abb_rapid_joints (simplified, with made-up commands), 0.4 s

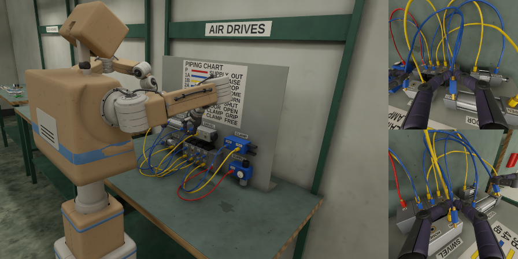R joints 102 18 -105 81 -43 16 76, 501 -21 235, 18 56 -81, 1 82 57, 0, tips 0 -9 147, 0 7 148. L joints 112 25 -108 95 -59 11 74, 475 133 237, 23 -27 -94, 3 96 -27, 2, tips 0 9 147, 0 -9 148. Torso joints 593. Base. Camera -339 -848 631, 70 65 -31, 69 -72 6
T_ROB_R: MoveAbsJ [102.3,17.9,-105.3,81.0,-42.9,16.1,76.5], v10, fine, tool0;
T_ROB_R: g_MoveTo 0.0;
T_ROB_R: Set_thumb [0.0,-8.8,147.0];
T_ROB_R: Set_index [0.0,7.3,147.5];
T_ROB_L: MoveAbsJ [111.6,25.0,-108.3,95.1,-59.3,10.6,73.7], v10, fine, tool0;
T_ROB_L: g_MoveTo 2.0;
T_ROB_L: Set_thumb [0.0,9.3,147.5];
T_ROB_L: Set_index [0.0,-9.2,147.9];
Set_torso [592.7];
Set_base [0.0,0.0,0.0];

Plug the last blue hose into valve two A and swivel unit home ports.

T_ROB_R: MoveAbsJ [102.4,17.4,-105.3,80.7,-43.0,16.0,76.7], v200, fine, tool0;
T_ROB_R: Set_thumb [0.0,6.6,139.8];
T_ROB_R: Set_index [0.0,-14.2,136.3];
T_ROB_L: MoveAbsJ [111.6,25.6,-108.3,95.3,-59.2,10.6,73.4], v200, fine, tool0;
T_ROB_L: g_MoveTo 0.0;
T_ROB_L: Set_thumb [0.0,-8.3,138.7];
T_ROB_L: Set_index [0.0,14.5,135.4];
Set_base [0.1,-68.3,0.0];
